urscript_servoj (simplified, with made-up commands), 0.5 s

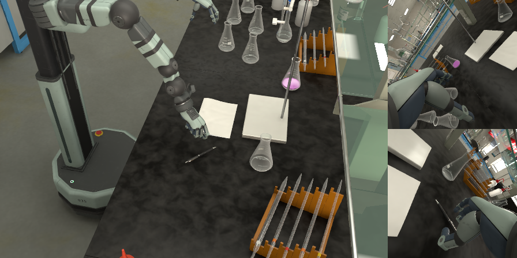R joints 103 8 4 75 19 5 18, 614 -315 865, -2 0 -100, 85 -52 -2, 28, tips 13 12 91, 13 69 92, 5 37 63, -8 34 55. L joints 136 20 39 110 42 6 -8, 546 138 1081, 0 0 -100, -100 0 0, 81, tips 13 10 103, 18 -89 104, 3 -89 105, -11 -90 102. Torso joints 814. Camera 810 -1316 1868, -15 71 -69, 98 21 1
right: servoj([1.8060, 0.1480, 0.0654, 1.3025, 0.3317, 0.0940, 0.3200])
right: rq_move(167)
right: set_thumb([0.013, 0.012, 0.091])
right: set_index([0.013, 0.069, 0.092])
right: set_middle([0.005, 0.037, 0.063])
right: set_ring([-0.008, 0.034, 0.055])
left: servoj([2.3780, 0.3560, 0.6867, 1.9118, 0.7369, 0.1033, -0.1315])
left: rq_move(0)
left: set_thumb([0.013, 0.010, 0.103])
left: set_index([0.018, -0.089, 0.104])
left: set_middle([0.003, -0.089, 0.105])
left: set_ring([-0.011, -0.090, 0.102])
set_torso([0.814])

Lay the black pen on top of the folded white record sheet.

right: servoj([1.6920, 0.1484, 0.0929, 1.1277, 0.4553, 0.0093, 0.4530])
right: rq_move(192)
right: set_thumb([0.013, 0.015, 0.090])
right: set_index([0.013, 0.064, 0.091])
right: set_middle([0.005, 0.036, 0.063])
right: set_ring([-0.008, 0.035, 0.055])
left: servoj([2.3791, 0.3563, 0.6869, 1.9136, 0.7375, 0.1039, -0.1306])
